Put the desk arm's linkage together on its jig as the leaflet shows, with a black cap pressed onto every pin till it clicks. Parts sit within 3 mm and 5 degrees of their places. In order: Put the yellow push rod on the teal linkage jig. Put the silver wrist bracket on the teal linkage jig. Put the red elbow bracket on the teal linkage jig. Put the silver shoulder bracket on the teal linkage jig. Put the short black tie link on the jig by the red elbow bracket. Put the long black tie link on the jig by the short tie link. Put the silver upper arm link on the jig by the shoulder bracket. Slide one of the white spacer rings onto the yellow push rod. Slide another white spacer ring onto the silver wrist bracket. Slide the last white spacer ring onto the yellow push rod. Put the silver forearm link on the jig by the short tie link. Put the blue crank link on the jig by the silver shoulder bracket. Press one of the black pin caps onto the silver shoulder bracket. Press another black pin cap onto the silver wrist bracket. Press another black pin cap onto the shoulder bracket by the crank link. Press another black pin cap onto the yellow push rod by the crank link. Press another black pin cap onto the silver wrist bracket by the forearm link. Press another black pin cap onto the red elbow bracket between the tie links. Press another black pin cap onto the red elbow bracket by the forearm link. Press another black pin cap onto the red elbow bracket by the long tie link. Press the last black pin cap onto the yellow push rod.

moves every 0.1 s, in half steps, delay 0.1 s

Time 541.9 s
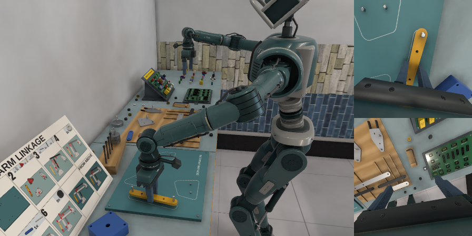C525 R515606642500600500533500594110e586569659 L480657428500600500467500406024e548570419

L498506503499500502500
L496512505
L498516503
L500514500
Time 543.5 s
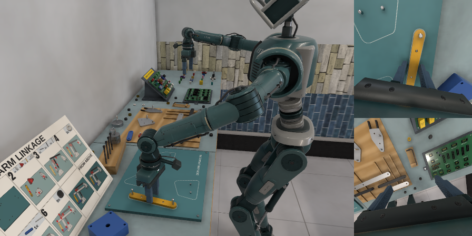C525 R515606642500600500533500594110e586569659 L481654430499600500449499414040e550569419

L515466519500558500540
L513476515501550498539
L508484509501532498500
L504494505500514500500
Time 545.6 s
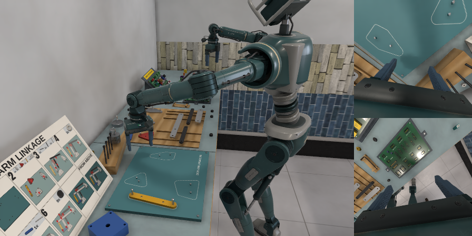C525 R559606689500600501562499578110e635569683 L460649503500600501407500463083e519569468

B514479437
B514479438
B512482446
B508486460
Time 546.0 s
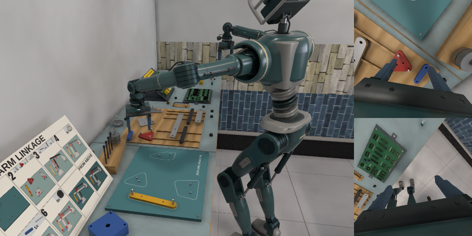C525 R586606710500600501576500565110e660569690 L455649545500600500402500480083e506569498

B504492478
B503497489
B505497483
B511492466
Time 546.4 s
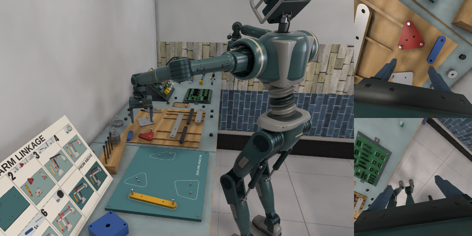C525 R597606715500600501580500560110e667569690 L455649559499600500401499487083e503569509

B516486449
B519483439
B519483437
B517485442
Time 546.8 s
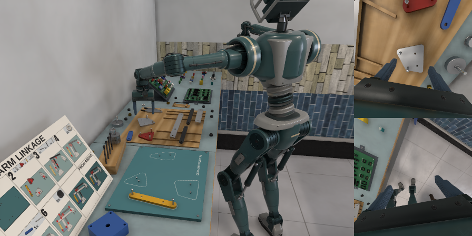C525 R621606727500600501588500547110e688569691 L456649595500600500400500502083e496569540

B514488452
B510492468
B504497486
hold
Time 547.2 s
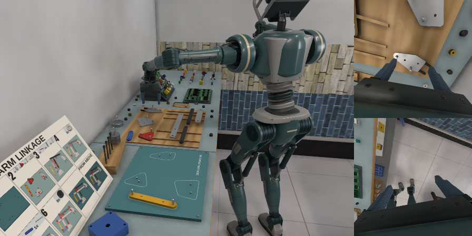C525 R642606734500600500593500536110e701569690 L462649623499600500401499515083e494569559

hold
hold
hold
hold
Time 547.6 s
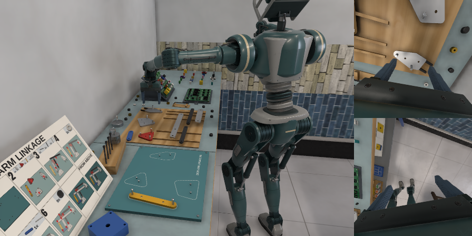C525 R641606733500600501593500536110e701569690 L461649622500600500401499514083e494569558

hold
L507502501500514500500
L513504503500530500500
L520508503500544500500
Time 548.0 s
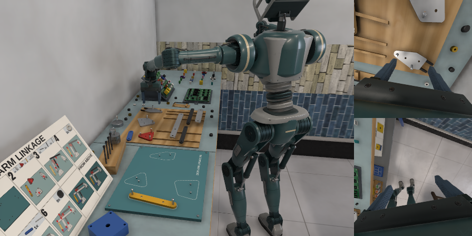C525 R641606733500600501593500536110e701569690 L462649623500600501402500522083e494569558

L522510504500554500500
L522512504500552500500
L519512505500542500500
L512508501500524500500
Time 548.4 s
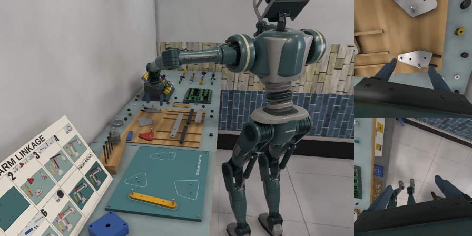C525 R641606733500600501593500536110e701569690 L467652623500600500416500555083e494569558

hold
L500500500
hold
L500500500500500500500
L500500500
L500508500
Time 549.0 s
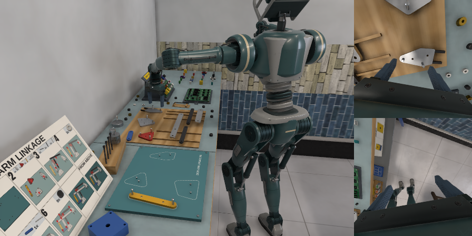C525 R641606733500600501593500536110e701569690 L468652623500600500421499561083e494569558

L500524503
L500536503
L500538503
L502528501500500500478
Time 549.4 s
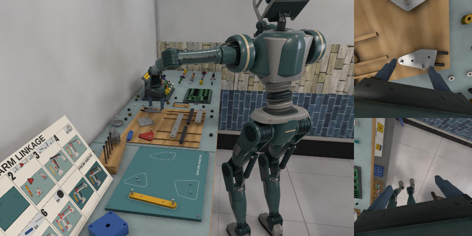C525 R641606733500600501593500536110e701569690 L468659624500600500421500561083e493570561

L500514500
L500504500
hold
hold
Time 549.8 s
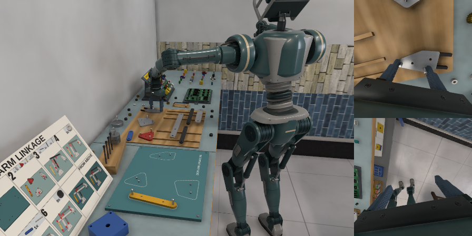C525 R641606733500600501593500536110e701569690 L468661624500600500421500561068e493571562

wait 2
L500476500
L500450500
L500436500
L500440500
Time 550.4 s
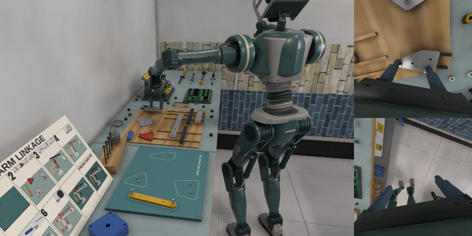C525 R641606733500600501593500536110e701569690 L468654624500600500421500561068e494570558

L500462500
L500486500
hold
hold
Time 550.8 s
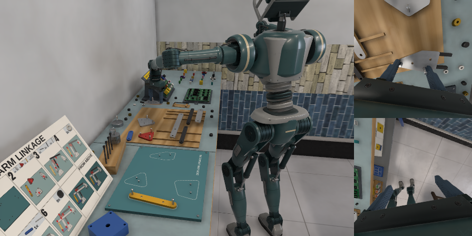C525 R641606733500600501593500536110e701569690 L468647624500600500421500561068e494569557

hold
hold
B499500504
B499501517
B498502534
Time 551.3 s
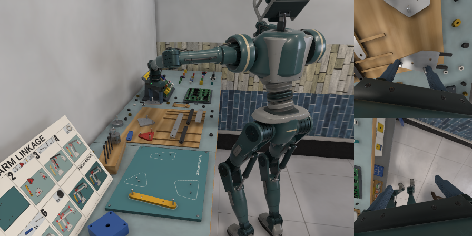C525 R639606733500600501593500537110e699569691 L468647621500600500419500559068e495569554

B497503549
B495504560
B495504566
B495503567
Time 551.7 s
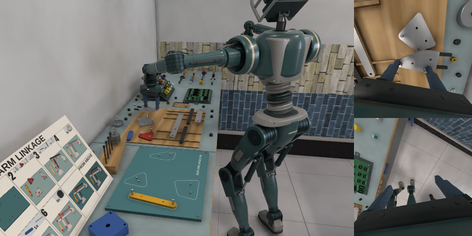C525 R612606730500600501585500553110e679569699 L463647591500600500411500545068e501569530

B495503562
B496503551
B498502537
B499501519
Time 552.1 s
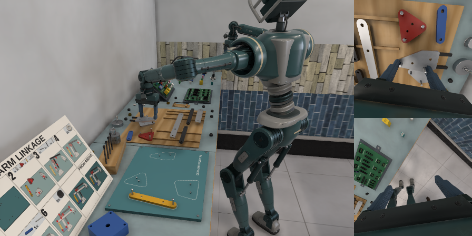C525 R589606724500600501576500565110e660569704 L463647563500600500405500530068e511569508

B499501510
B499501517
B499503534
B498504550
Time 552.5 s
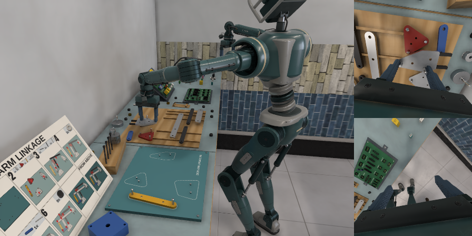C525 R581606721500600500572500570110e652569705 L464647553500600500403500524068e515569501

B497505561
B496505566
B496505566
B497505560
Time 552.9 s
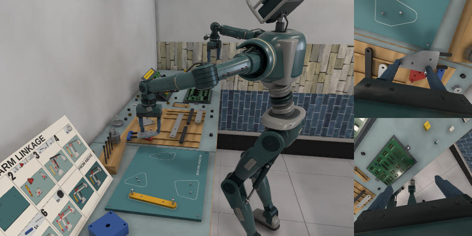C525 R551606705500600501555500583110e627569705 L473647516500600500400500503068e531569479

B498504549
B498502535
B499501518
hold
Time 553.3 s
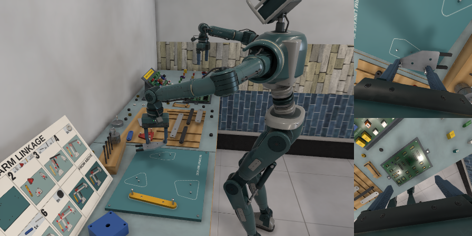C525 R540606697500600501548500588110e613569703 L479647501500600500400500494068e543569467

hold
hold
hold
L501500498500494500500
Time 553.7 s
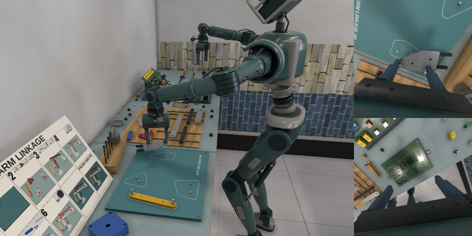C525 R540606697500600501548500588110e613569703 L479647502500600500400500495068e542569468

L500500500500486500500
L500500500500482500500
L501502498500476500500
L502504497500460500500
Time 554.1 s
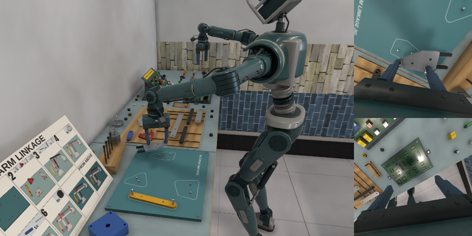C525 R540606697500600501548500588110e613569703 L479648502500600500402500481068e542569467

L502504494500444500500
L502506494500436500500
L504506495500434500500
L502506497500434500500
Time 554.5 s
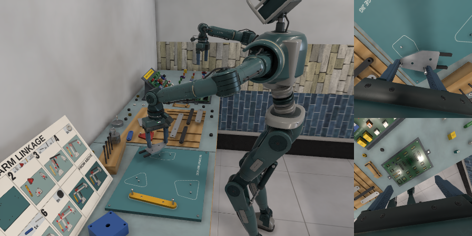C525 R540606697500600501548500588110e613569703 L479649501500600500420500440068e543569467

L501506496498434499500
L502506494498434499500
L504506495499434502500
L504506495499434502500
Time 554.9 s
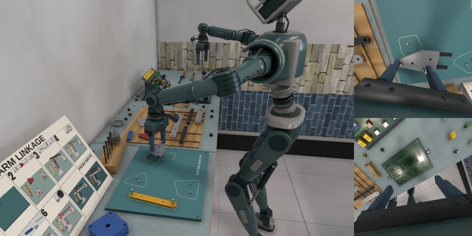C525 R540606697500600501548500588110e613569703 L480650500500600500458500409068e543570467

L504506495500434500500
L502506494500434500500
L502506494500434500500
L502506494500432500500
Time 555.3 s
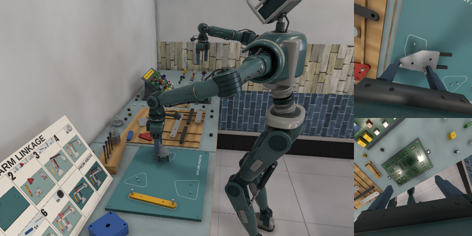C525 R540606697500600501548500588110e613569703 L480652498500600500506500400068e544570466

L501504496500432500500
L501504496498434499500
L504506495498434499500
L504508495500434500500
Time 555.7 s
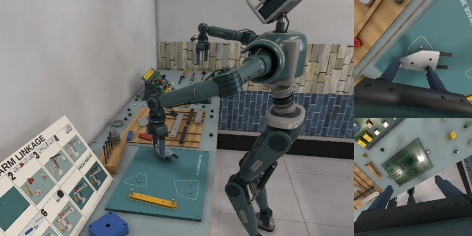C525 R540606697500600501548500588110e613569703 L481653497500600500553500415068e544570466

L504506495500434500500
L502504494500434500500
L501504496500438500500
L501504498500454500500
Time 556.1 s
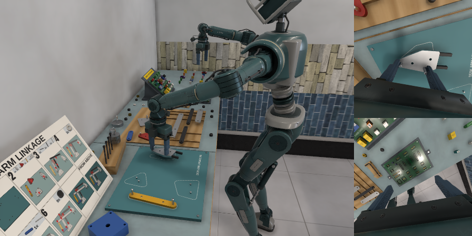C525 R540606697500600501548500588110e613569703 L481655496499600500586501450068e544570466

L501502498500470500500
L501502498498480499500
L501502498498484499500
L500500500500490500500
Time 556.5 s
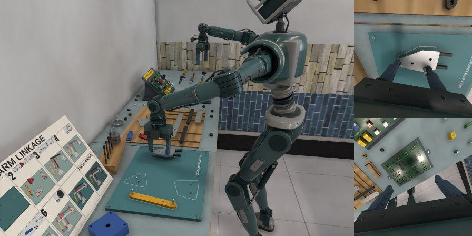C525 R540606697500600501548500588110e613569703 L481655496500600500594500466068e544570466

hold
hold
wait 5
L499506504
L499512507
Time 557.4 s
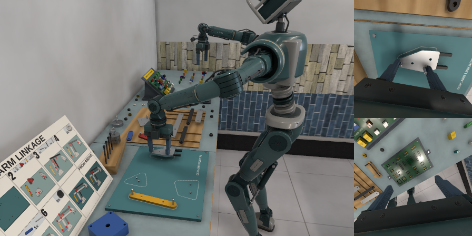C525 R540606697500600501548500588110e613569703 L481655496499600500595501468068e544570466

L500516503
L500514500
L500512500
L500516500
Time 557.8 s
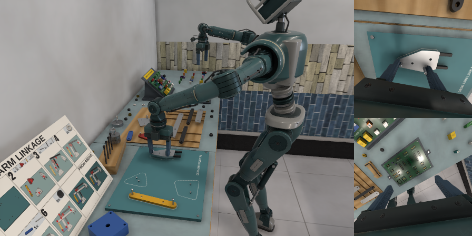C525 R540606697499600500548500588110e613569703 L481657497499600500595501468068e543571467

hold
hold
L500500500
L500486500
L500484500
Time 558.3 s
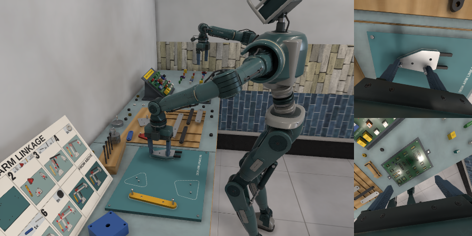C525 R540606697500600501548500588110e613569703 L481657497500600500595500468068e544571467

L500488500
L500496500
hold
L500500500
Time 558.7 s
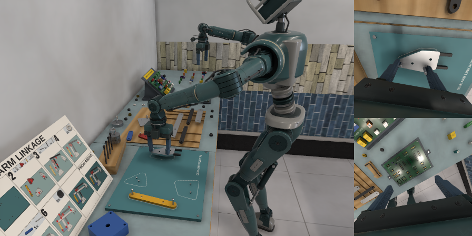C525 R540606697500600501548500588110e613569703 L481655497500600500595500468068e544570466

L500504500
L499510502497500500500
L499514502
L500514500
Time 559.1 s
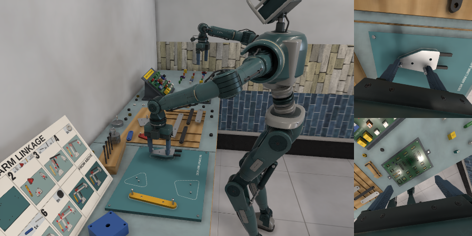C525 R540606697500600501548500588110e613569703 L481657497499600499595500468068e543571467

L501512498
L501514498
hold
hold
L501498498
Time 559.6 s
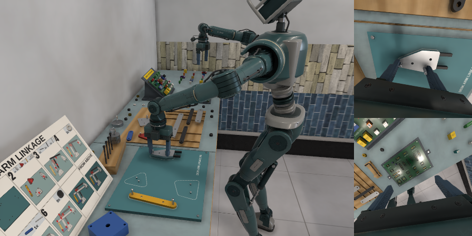C525 R540606697499600500548500588110e613569703 L481658497499600499595500468068e543571467

L501486498
L500482500
hold
hold
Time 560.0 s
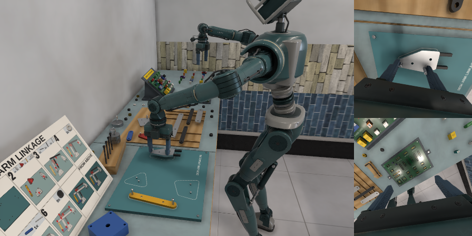C525 R540606697500600501548500588110e613569703 L481655497499600499595500468068e544570466

hold
L500506500
L500512500
L500516500
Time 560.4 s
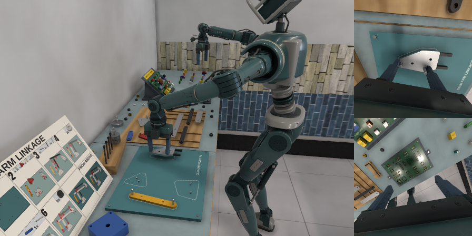C525 R540606697500600501548500588110e613569703 L481656497499600499595500468068e543571467

L500516500
L500512500
L500508503
L500504503
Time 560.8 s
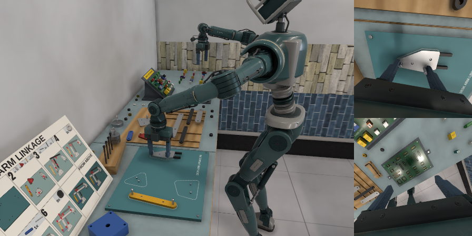C525 R540606697500600501548500588110e613569703 L481659497499600499595500468068e543571467

hold
hold
L500504503500500500514
L500504503500500500509
hold
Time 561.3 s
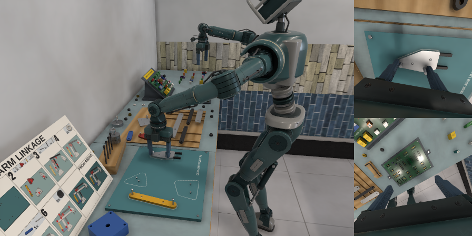C525 R540606697500600500548500588110e613569703 L481659497499600499595500468078e543571467

hold
L501492498
L501472498
L497456508500496500500
